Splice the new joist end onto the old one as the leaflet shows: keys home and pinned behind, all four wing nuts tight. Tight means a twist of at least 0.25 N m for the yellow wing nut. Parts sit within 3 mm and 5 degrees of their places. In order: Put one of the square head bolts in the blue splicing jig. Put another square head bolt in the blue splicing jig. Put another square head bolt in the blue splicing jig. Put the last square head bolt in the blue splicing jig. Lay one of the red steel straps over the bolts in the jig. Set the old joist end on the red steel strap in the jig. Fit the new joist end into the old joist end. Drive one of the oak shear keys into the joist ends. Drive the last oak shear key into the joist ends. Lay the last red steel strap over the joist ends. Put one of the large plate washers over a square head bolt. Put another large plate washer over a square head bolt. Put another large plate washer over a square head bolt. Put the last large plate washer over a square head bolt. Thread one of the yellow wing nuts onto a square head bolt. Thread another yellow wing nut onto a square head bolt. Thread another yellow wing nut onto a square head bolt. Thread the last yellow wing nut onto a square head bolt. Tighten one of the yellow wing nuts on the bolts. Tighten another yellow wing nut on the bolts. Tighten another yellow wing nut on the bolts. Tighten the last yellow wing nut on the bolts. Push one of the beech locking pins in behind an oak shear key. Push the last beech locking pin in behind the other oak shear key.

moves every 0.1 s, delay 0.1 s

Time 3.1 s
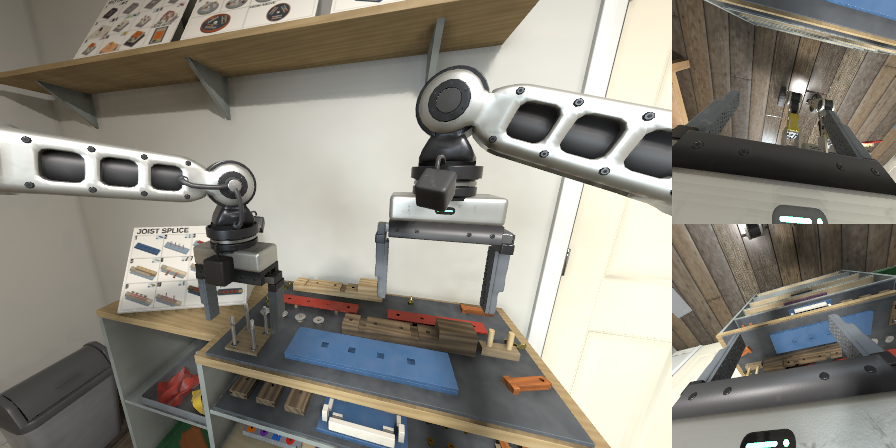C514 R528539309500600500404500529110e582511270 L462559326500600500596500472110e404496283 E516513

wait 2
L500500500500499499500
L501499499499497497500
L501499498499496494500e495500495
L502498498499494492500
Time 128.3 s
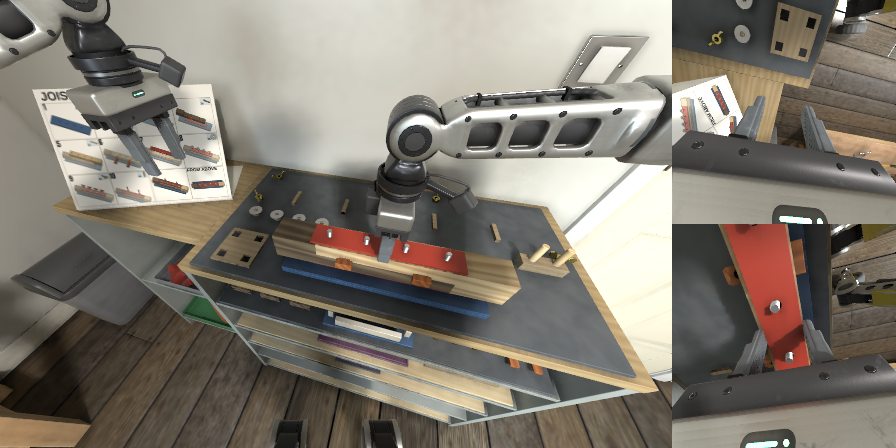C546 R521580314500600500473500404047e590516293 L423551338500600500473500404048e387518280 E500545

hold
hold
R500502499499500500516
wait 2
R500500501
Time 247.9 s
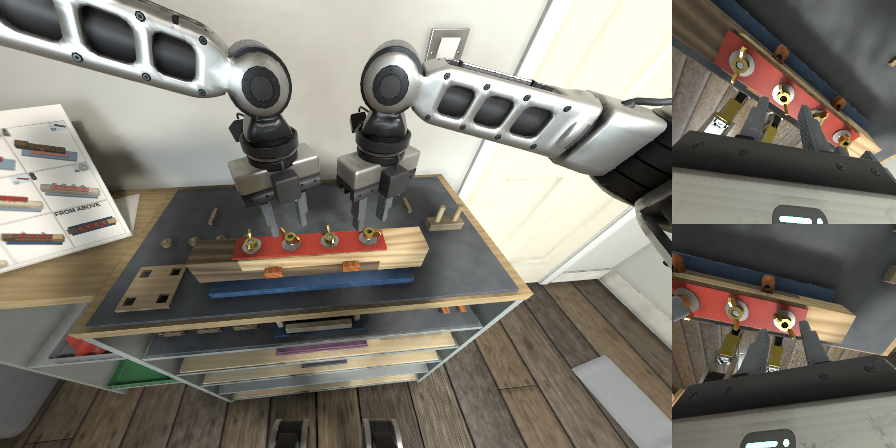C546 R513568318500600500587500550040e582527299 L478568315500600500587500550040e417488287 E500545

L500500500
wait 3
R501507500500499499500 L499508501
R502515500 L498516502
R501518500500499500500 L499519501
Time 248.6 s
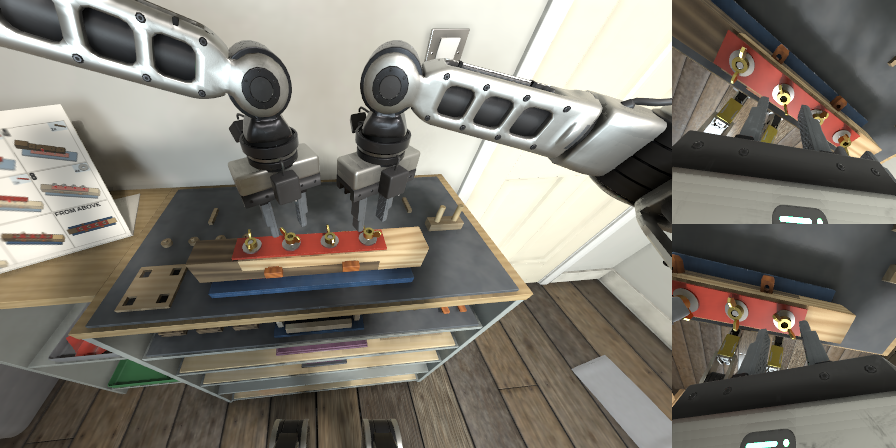C545 R514569319500600500587500550040e582527299 L478569315500600500587500550040e416488287 E500545

R500516500 L501516500
R500509500 L501510500
hold
R500500500
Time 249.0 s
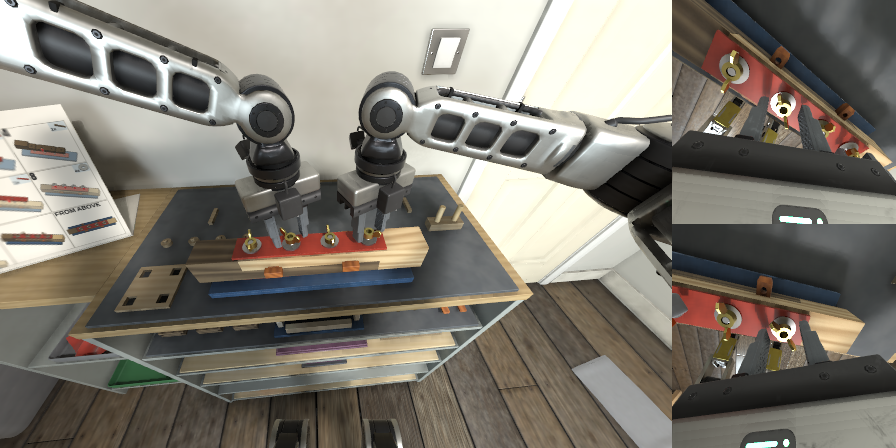C546 R514575318500600500586500551040e582530298 L478575315500600500587500549040e417491290 E500545

R500500500500500500460 L500499500500500500460
hold
L500500500
hold
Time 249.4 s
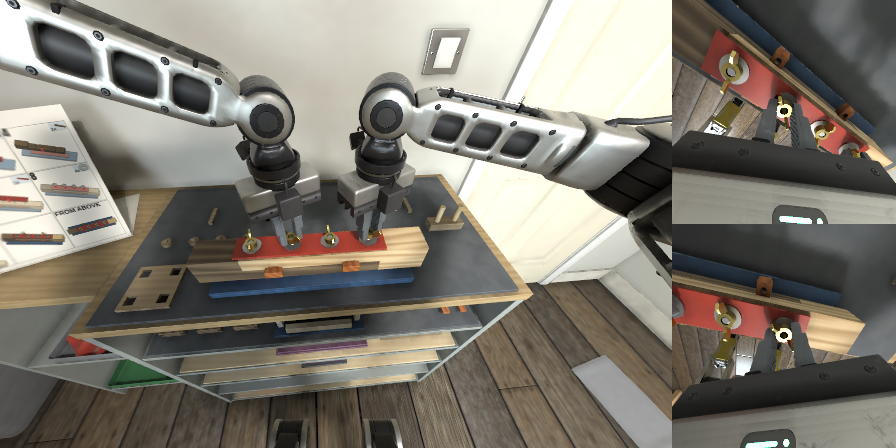C546 R514575318500600500586500551018e582530298 L478575315500600500587500549018e417491290 E500545

hold
hold
R500500500500523500500 L499500500500523500500e497503501
R500500500500547500500 L499500500500547500500
R500500500500556500500 L499500500500556500500
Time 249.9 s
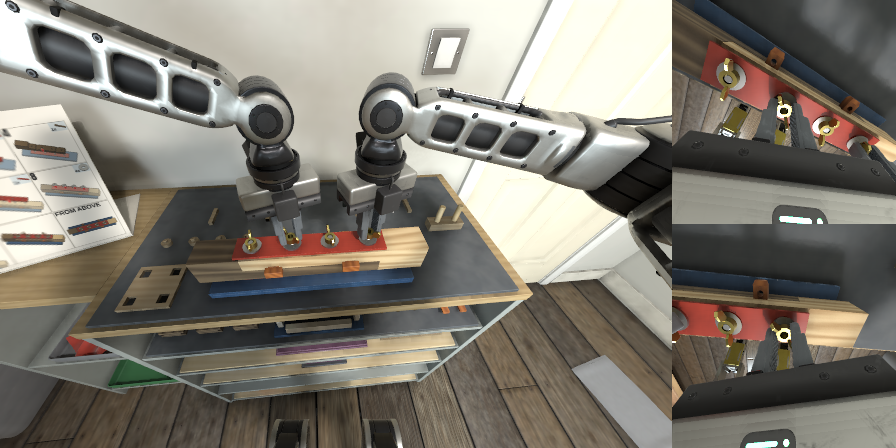C546 R514576318500600500595500530017e582531298 L478576315500600500596500528018e417492290 E500545

R500500500500556500500 L499500500500556501500e495511504
R500500500501557500500 L499500500500556501500
R500500499501557500500e500497500 L499500500500557501500e496509503
R500500499500557500500 L499500500500557500500
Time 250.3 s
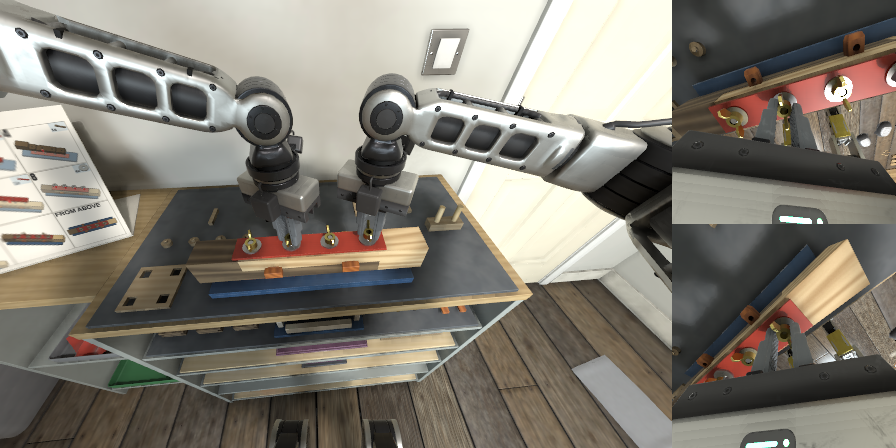C545 R514576318500600500586500449017e582531298 L478576315500600500585500448018e414497292 E500545

R500500500500557500500 L500500500500556500500
R499500500500557500500 L500500500501556501500e498507502
R499500500500557500500 L500500500500557500500
R499500500500556500500e501497500 L500501500500557500500
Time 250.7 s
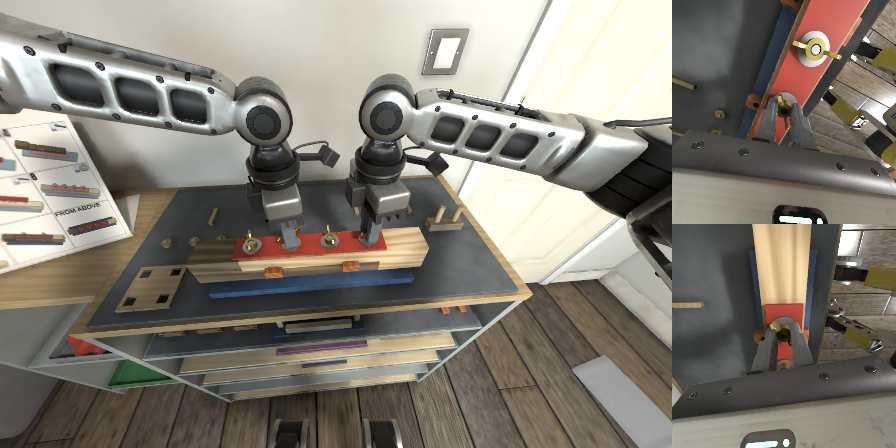C546 R514576318501600500519500402017e582531298 L478576315500600500518500402018e412502293 E500545

R499501500500556500500 L500501500500556500500e498508502
R499501500501557500500 L500501500500556500500
R499500500501557500500 L500501500500557500500e498507502
R500500500500557501500 L499501500500557500500
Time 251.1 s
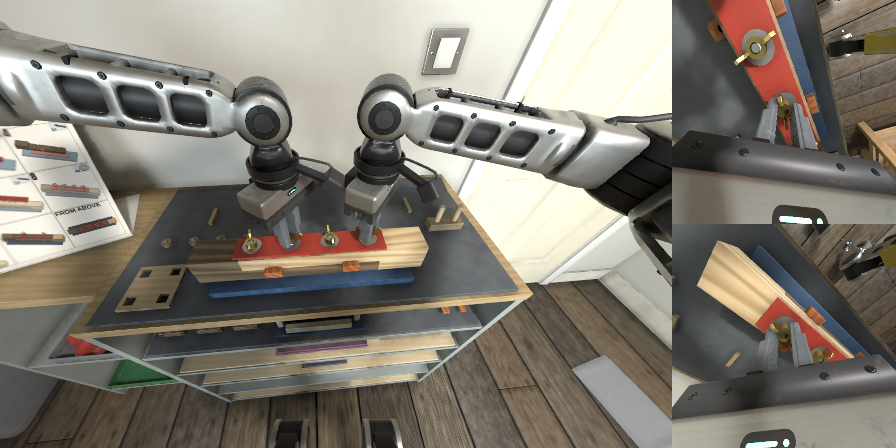C545 R514576318501600500440501420017e582530298 L478576315500600500439500420018e410505294 E500545

R500500499500553501537 L499501500500553500537
R500500500500534500500 L499501500500534501500
R500500500500510500500 L500500500500510501500
R500499500500479500500 L501499499500478500500e502494499
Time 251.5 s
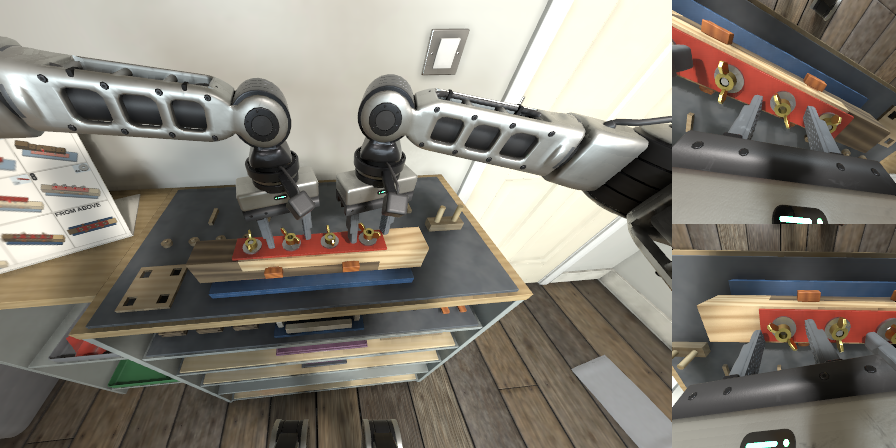C546 R514576318501600500405501469054e582531298 L477576315500600500405500470055e410509294 E500545

R501499500500453500500 L501499499500453500500
R500499500500441500500 L500500500500442500500e503490498
R500500500500440500500 L500500501500440500500
R500501500500440500500 L501500500500439500500e503490498
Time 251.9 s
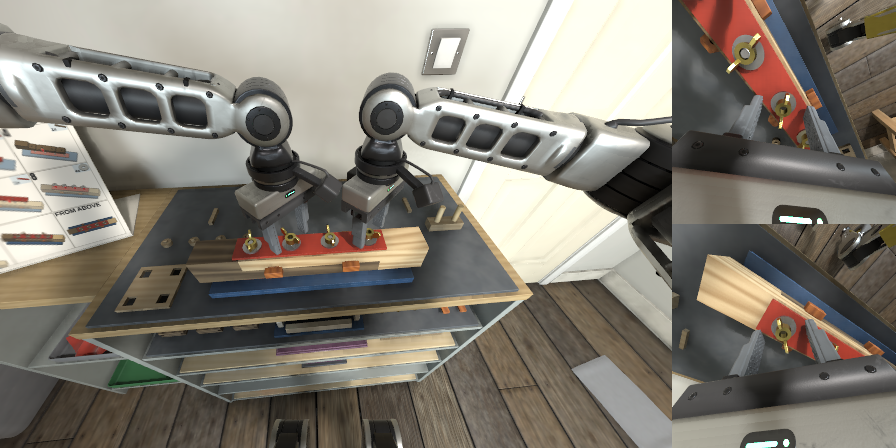C546 R514575318500600500445500417054e582531298 L478576315500600500444500417055e410506294 E500545

R500501500500439499500 L500500500500439500500
R500500501500439499500e499497500 L500499500500440500500e503489497
R500500501500440500500 L500499501500440500500
R500500501500440500500 L500499501500439500500e504489497
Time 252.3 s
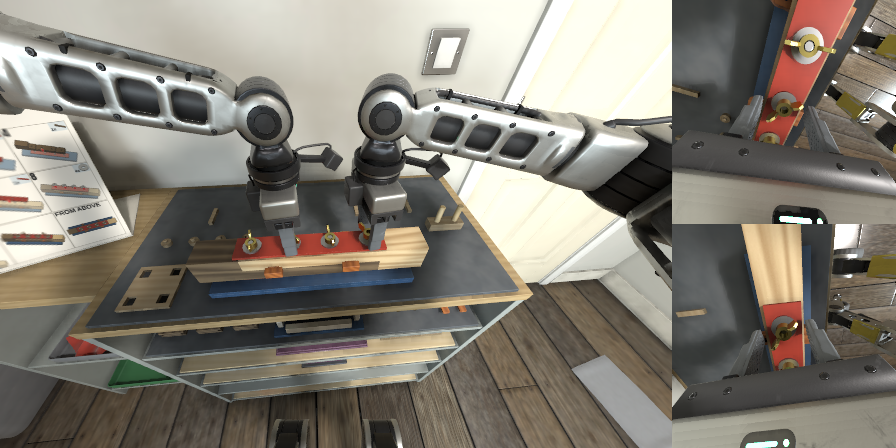C546 R514575318500600500531500405054e582531298 L478576315500600500530500405055e412502293 E500545

R500500500500440500500 L500500500500439500500
R500500500500439500500 L500500500500440500500e505488497
R500500500500439500500 L501501500500440500500
R500500500500440499500 L501500500501440500500e506487496
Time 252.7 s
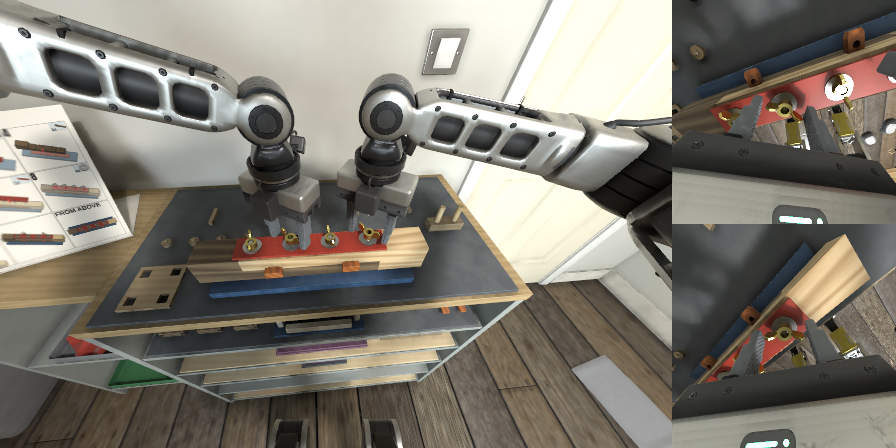C546 R514576318500600500594500465054e582531298 L478576316500600500593500464055e414497292 E500545

R500500500500444499460 L500500500500444500460
R500500500500464500460 L499499500500464499460
R500500500500489500460 L500499501500489499460
R500500500500521500500e501497500 L500500500500521500481e499501500
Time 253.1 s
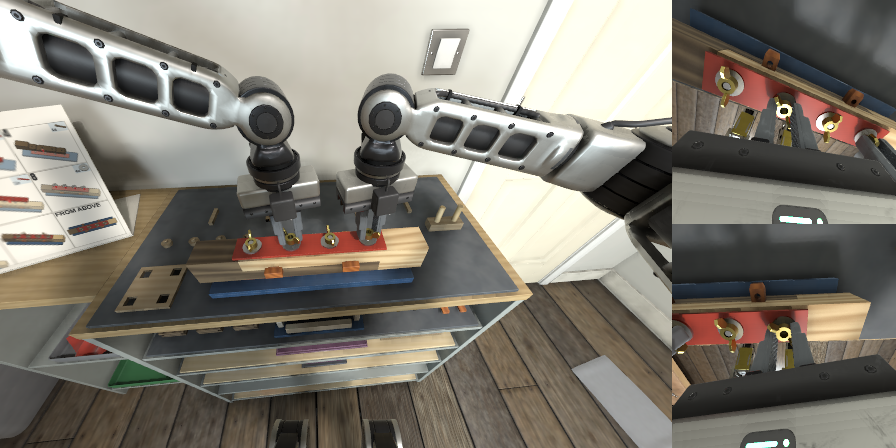C546 R514576318500600500596500528018e582531298 L478576316500600500596500528019e416493290 E500545

R500500500500547500500 L500500500500547500500
R501500500500559500500 L500500499500559500500
R501500500500561500500 L500500499500561500500e494512504
R501500500500561500500 L499500499500560500500
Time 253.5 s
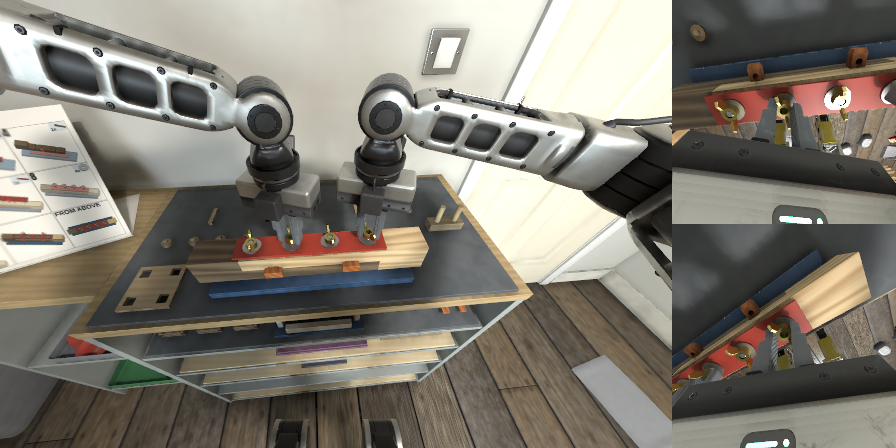C546 R514576318500600500593500462018e582531298 L478576315500600500593500462019e414497291 E500545

R500500500500560500500e500498500 L499500500500560501500e496510503
R500500500500560500500 L499501500500561501500
R500500500500561500500 L500501500500561501500e498509503
R500500500500561500500 L500501500500560500500
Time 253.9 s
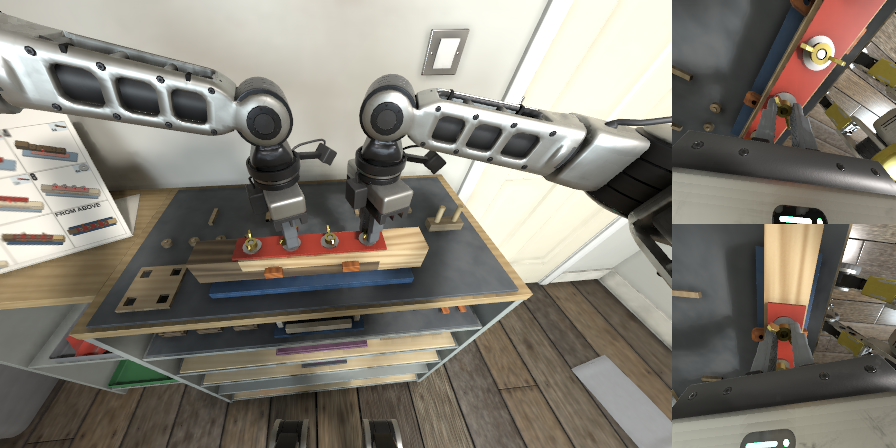C545 R514576318500600500528500404018e582531298 L478576315500600500528500404019e412502293 E500545

R500500500500560499500 L500501500500560500500e497509502
R500500500500560499500 L500501500500561500500
R501500500500561500500e501498500 L500501500500561500500e498508502
R501500500500561500500 L500501500500560500500
